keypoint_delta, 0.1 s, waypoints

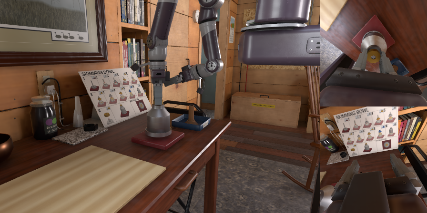R 56 131 1063, -79 37 48, 52 0 85, 94. L -11 176 838, 0 100 0, -11 0 99, 36. Base. Camera 1103, 0 23 97, 100 1 0

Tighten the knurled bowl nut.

R501500501500501499500499500 L501500501504500489498500511 B501499499
